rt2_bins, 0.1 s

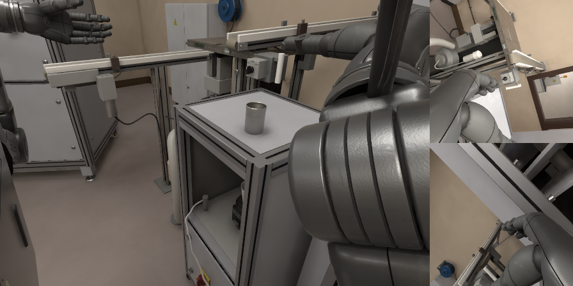R 458 -53 741, 46 89 7, 84 -45 28, 96, tips 15 -12 123, 21 106 124, 4 106 125, -13 107 122, -28 104 102. L 311 453 745, 79 -61 11, -60 -72 36, 96, tips 15 12 123, 21 -106 124, 4 -106 125, -13 -107 122, -28 -104 102. Camera 157 -206 760, 53 68 -50, 79 -61 2

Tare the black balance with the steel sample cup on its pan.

0 128 128 128 128 128 128 0 128 128 128 128 128 128 128 128 128 128 128 128 128 128 128 135 125 112 133 134 128 0 128 128 128 128 128 128 128 128 128 128 128 128 128 128 128
